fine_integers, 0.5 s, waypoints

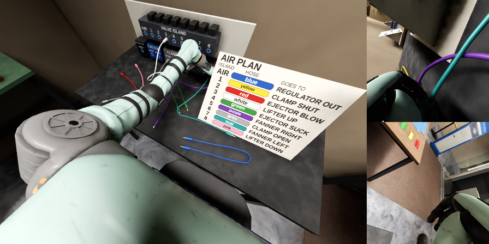R 356 -351 264, -30 17 -94, -50 -87 0, 12, tips 15 22 90, 14 57 92, 5 37 62. L 652 202 44, 43 -1 -90, 1 100 0, 3, tips 15 -27 90, 15 -47 92, 6 -38 53. Base. Head 30 56. Camera 101 35 535, 40 28 -87, 50 -87 -5
35609,-35089,26421,-29076,7765,5129,1218,1471,2216,9013,1417,5735,9167,526,3655,6214,65203,20180,4373,195,27018,-73,253,1466,-2735,9009,1545,-4745,9172,565,-3750,5284,0,0,0,5220,9772

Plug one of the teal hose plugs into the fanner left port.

35600,-35075,26427,-29078,7766,5130,1229,1443,2179,9066,1429,5769,9097,527,3670,6197,65230,20178,4365,191,27023,-76,1119,1428,-2249,9043,1421,-5562,9177,565,-3633,6009,-1,3,1,5218,9772
